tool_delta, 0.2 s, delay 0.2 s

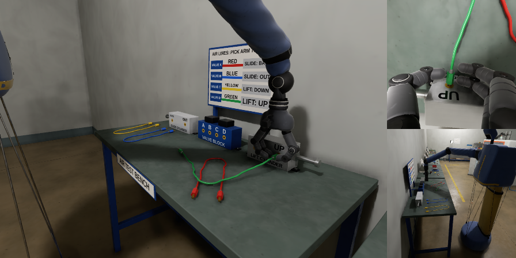R 280 290 705, 0 100 0, -66 0 75, 23, tips 0 -24 159, 15 22 160, -15 22 160. Base. Camera 336, 0 25 97, 100 0 0

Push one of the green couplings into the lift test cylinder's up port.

R498500500500500500485t500507500i500491500m500491500 B500500500
